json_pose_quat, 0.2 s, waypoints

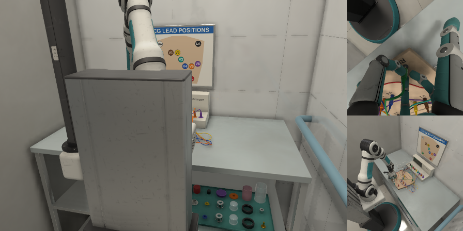R 397 194 49, 0 -3 -100, 100 -1 0, 13, tips 0 -11 129, 108 -35 133, 11 15 138, -8 11 131, -106 -34 136. Base. Camera -580 -215 570, 91 23 -35, 23 -97 -3
{"arm": {"position": [0.397, 0.194, 0.049], "rotation": [0.010, 0.709, 0.705, -0.011], "gripper": 0.013, "thumb": [0.000, -0.011, 0.129], "index": [0.108, -0.035, 0.133], "middle": [0.011, 0.015, 0.138], "ring": [-0.008, 0.011, 0.131], "little": [-0.106, -0.034, 0.136]}, "base": [0.000, 0.000, 0.000]}

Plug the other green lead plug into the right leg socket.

{"arm": {"position": [0.397, 0.194, 0.046], "gripper": 0.000, "thumb": [0.000, -0.005, 0.124], "index": [0.110, -0.036, 0.132], "middle": [0.011, 0.014, 0.137], "ring": [-0.004, 0.002, 0.124], "little": [-0.106, -0.034, 0.135]}}
